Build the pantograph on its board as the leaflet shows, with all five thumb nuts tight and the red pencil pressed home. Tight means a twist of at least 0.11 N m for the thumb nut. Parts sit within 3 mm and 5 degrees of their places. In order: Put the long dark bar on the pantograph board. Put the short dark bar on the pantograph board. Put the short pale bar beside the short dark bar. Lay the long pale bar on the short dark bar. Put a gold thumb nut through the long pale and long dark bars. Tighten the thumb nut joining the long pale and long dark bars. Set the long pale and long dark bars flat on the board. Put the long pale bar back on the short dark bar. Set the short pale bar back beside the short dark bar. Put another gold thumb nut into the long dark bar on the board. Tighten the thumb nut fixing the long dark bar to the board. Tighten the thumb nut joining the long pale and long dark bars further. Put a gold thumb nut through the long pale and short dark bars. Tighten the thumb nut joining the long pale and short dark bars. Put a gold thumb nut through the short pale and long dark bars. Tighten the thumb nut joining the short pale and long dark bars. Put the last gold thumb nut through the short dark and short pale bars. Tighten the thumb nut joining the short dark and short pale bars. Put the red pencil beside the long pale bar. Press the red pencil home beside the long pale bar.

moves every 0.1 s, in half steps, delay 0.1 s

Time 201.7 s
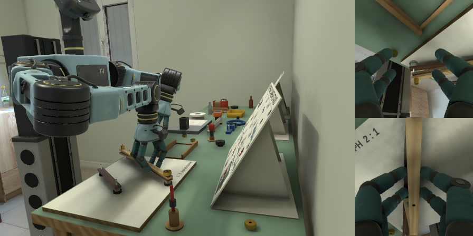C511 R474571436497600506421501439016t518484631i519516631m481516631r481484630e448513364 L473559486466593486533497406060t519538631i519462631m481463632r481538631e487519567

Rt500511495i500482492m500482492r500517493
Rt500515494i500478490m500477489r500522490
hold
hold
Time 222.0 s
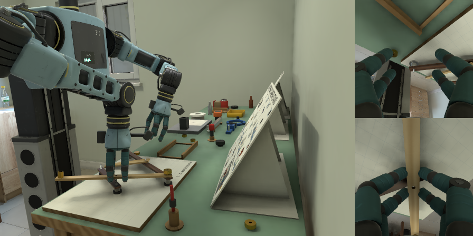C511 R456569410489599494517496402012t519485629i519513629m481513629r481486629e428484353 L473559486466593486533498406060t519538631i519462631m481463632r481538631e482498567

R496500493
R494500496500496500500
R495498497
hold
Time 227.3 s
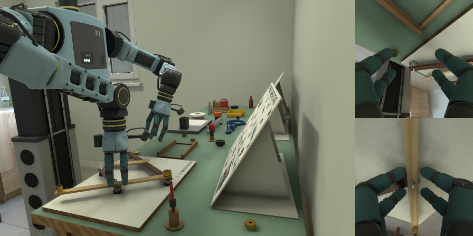C511 R456570409494600495521496402021t519481629i519518629m481518629r481479630e425483352 L473559485466593486533498406060t519538631i519462631m481463632r481538631e482499567

R499474515t500497501i500504501m500504501
R498472520t500498501i500503501m500503501
R497472524i500502501
R495480537501506496500
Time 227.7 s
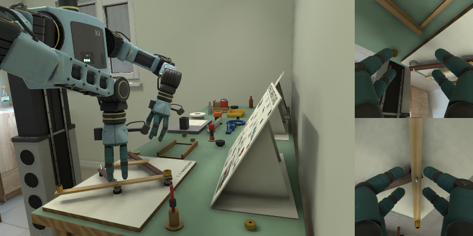C511 R456566410494600495521496402028t519478630i519521630m481522631r481478631e425482352 L473559485466593486533498406060t519538631i519462631m481463632r481538631e482499567

R493490551502514493500i500499500m500499500
R490498560505520490500i500501500m500501500
R489502564505522490500
R487502565507522489500i500501500m500501500
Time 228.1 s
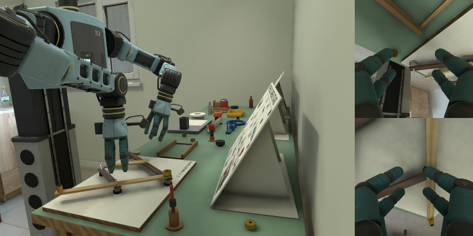C511 R455564419498600496513497401029t519477631i519522631m481522631r481477631e430484354 L473559486466593486533498406060t519538631i519462631m481463632r481538631e482499567

R487502565507522489500i500499500m500499500
R489502564507522489500i500499500m500499500e543528530
R491502564507522489500
R492502566505522490500
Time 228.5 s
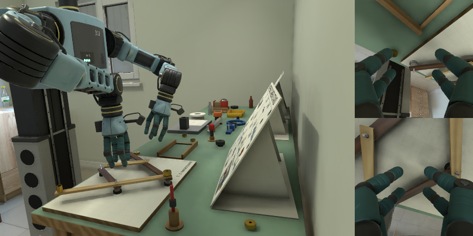C511 R453565430504600500500500400029t519477631i519522631m481522631r481477631e436489358 L473559486466593486533498406060t519538631i519462631m481463632r481538631e482499567

R492502566508522491500
R489502564507522489500
R489502563507524489500
R486502561505524490500
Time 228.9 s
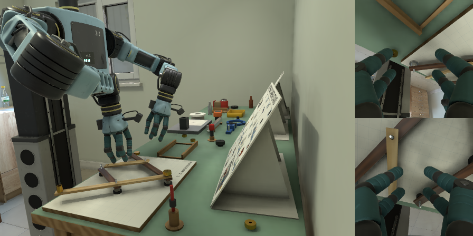C511 R452565440509600502489503401029t519477631i519522631m481522631r481477631e444495365 L473559486466593486533498406060t519538631i519462631m481463632r481538631e482499567

R488502561505522490500
R491502545
hold
R496500508502502499500
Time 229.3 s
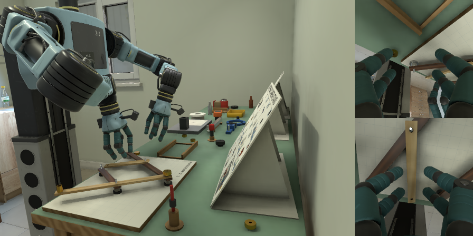C511 R451566450515599503476507403029t519477631i519522631m481522631r481477631e449502374 L473559486466593486533497406060t519538631i519462631m481463632r481538631e482499567

hold
hold
hold
R500512500t500502500i500497500m500497500r500503500
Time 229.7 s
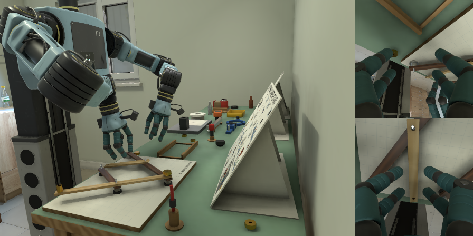C511 R450566451515599504476508403029t519477631i519522631m481522631r481477631e449503375 L473559486466593486533497406060t519538631i519462631m481463632r481538631e482499567

R502524499t500506499i500491498m500491498r500509498
R504536499502500499500t500502499i500496499m500496499r500503499
R504536499t500499501i500503501m500503501r500498501
R502530499t500497501i500505501m500505501
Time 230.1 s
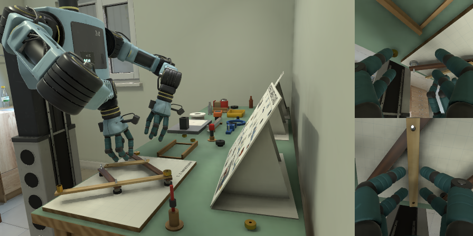C511 R451570451515599505476508403020t519481630i519517630m481517630r481482630e448504375 L473559486466593486533497406060t519538631i519462631m481463632r481538631e482499567

R500520500
R500514500
R500512500
R500512500
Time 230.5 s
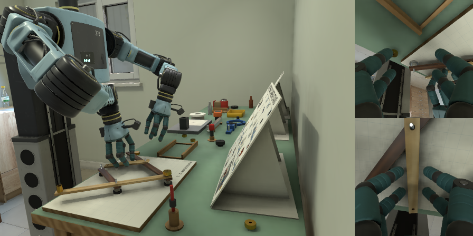C511 R451574451515599505476508403027t519478631i519521631m481521631r481479631e447505375 L473559486466593486533497406060t519538631i519462631m481463632r481538631e482499567

R499512503
hold
R498504501
R497500499500502500500
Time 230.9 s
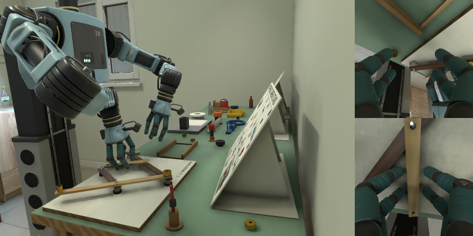C511 R452575451515599505476509403027t519478631i519522631m481521631r481479631e447506375 L473559486466593486533497406060t519538631i519462631m481463632r481538631e482499567

hold
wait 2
R498500501
R499502503
hold
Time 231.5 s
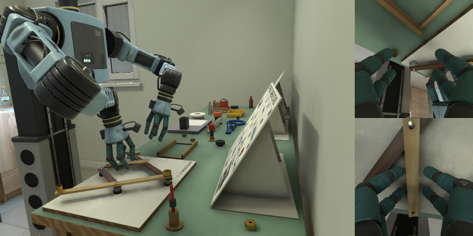C511 R452575451515599505475508404027t519478631i519522631m481521631r481479631e447506375 L473559486466593486533497406060t519538631i519462631m481463632r481538631e482499567

R501502502
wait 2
Rt500501500r500501500
Rt500506498i500491498m500491498r500510497
Rt500514495i500479492m500479493r500522492
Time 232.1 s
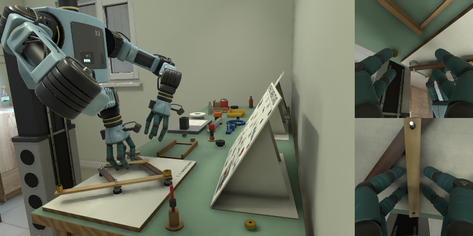C511 R452576451515599505475508404027t519478631i519522631m481522631r481479631e447506375 L473559486466593486533497406060t519538631i519462631m481463632r481538631e482499567

R498500501t500521491i500469485m500469485r500531484
Rt500496502i500505502m500504502r500495502
Rt500498501i500500501m500499500r500501500
Rt500508497i500486494m500485494r500515494
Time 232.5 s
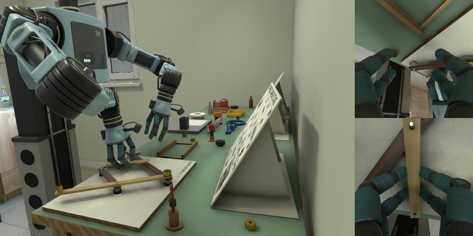C511 R452576451515599505475508404013t519485629i519514629m481515630r481486630e447506375 L473559486466593486533497406060t519538631i519462631m481463632r481538631e482499567

Rt500518492i500473486m500472486r500528486
Rt500519491i500470483m500470483r500531482
hold
Ri500472484
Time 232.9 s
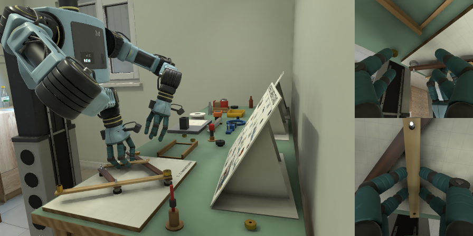C511 R452576451515599505475508404012t519485629i519513629m481514630r481486630e447506375 L473559486466593486533497406060t519538631i519462631m481463632r481538631e482499567

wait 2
R498496501499500504500
R498494501499500509500
R498492501497500511500
R498492501495500512500
R500490500495498512500
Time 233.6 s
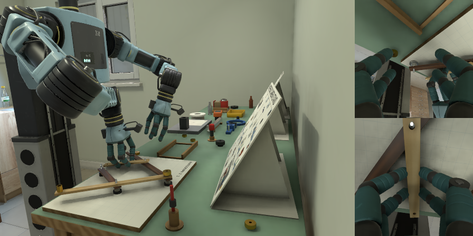C511 R452575451511599504474507404012t519485629i519513629m481514630r481486630e448505376 L473559486466593486533497406060t519538631i519462631m481463632r481538631e482499567

R500490500495498512500
R499490498495498512500
R499490498496498514500
R499490496496496514500
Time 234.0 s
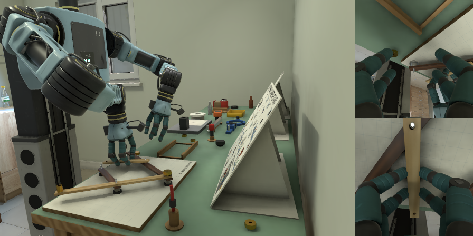C511 R452574451504600501475502403012t519485629i519513629m481514630r481486630e449505377 L473559486466593486533497406060t519538631i519462631m481463632r481538631e482499567

R499492496497494511500
R499492496497494511500
R497492497497494511500
R497492497499492509500
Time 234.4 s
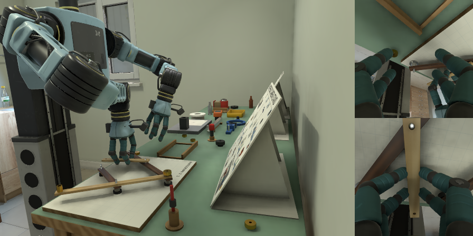C511 R451572450497600500477499403012t519485629i519513629m481514630r481486630e451503377 L473559486466593486533497406060t519538631i519462631m481463632r481538631e482499567

R498494494498490507500
R498494492500488506500
R498496492500488506500
R498496494
